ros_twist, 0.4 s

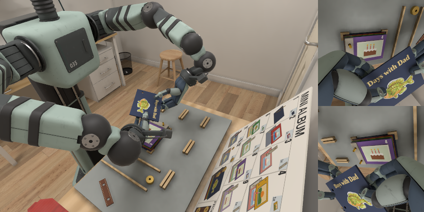R 473 -118 160, -28 95 9, -17 5 -98, 0, tips 13 33 104, 18 45 105, 3 43 104, -11 40 102. L 478 -43 164, -73 -68 0, 0 0 100, 19, tips 13 -24 104, 18 -56 105, 4 -55 105, -10 -56 102. Base. Camera 709 -464 534, -37 68 -63, 91 42 -8

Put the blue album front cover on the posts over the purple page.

right_twist: {linear: {x: -0.001, y: 0.000, z: -0.001}, angular: {x: -0.01, y: -0.01, z: -0.01}}
right_gripper: {position: 0.000}
right_thumb: {thumb_x: 0.000, thumb_y: 0.000, thumb_z: 0.000}
right_index: {index_x: 0.000, index_y: 0.000, index_z: 0.000}
right_middle: {middle_x: 0.000, middle_y: 0.000, middle_z: 0.000}
right_ring: {ring_x: 0.000, ring_y: 0.000, ring_z: 0.000}
left_twist: {linear: {x: 0.021, y: 0.029, z: 0.000}, angular: {x: 0.00, y: -0.06, z: 0.00}}
left_gripper: {position: 0.030}
left_thumb: {thumb_x: 0.000, thumb_y: 0.015, thumb_z: 0.000}
left_index: {index_x: 0.000, index_y: -0.009, index_z: 0.000}
left_middle: {middle_x: 0.001, middle_y: -0.013, middle_z: 0.000}
left_ring: {ring_x: -0.003, ring_y: -0.012, ring_z: 0.000}
cmd_vel: {linear: {x: 0.000, y: 0.000}, angular: {z: 0.000}}
